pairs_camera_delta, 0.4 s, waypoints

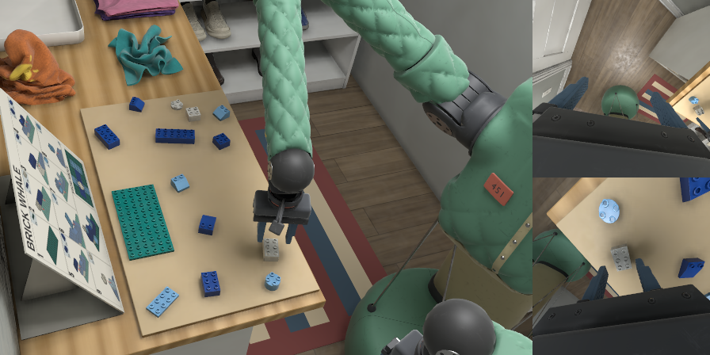R 18 125 1352, -14 67 73, -99 -7 -12, 50. L 214 337 956, -14 67 73, -64 -62 45, 110. Camera 1134, 14 -67 -73

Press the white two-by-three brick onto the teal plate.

R: position x=-3 y=+14 z=+9 rotation rx=+0.2 ry=-1.3 rz=-0.8 | L: position x=+0 y=+0 z=+0 rotation rx=+0.0 ry=+0.0 rz=+0.1
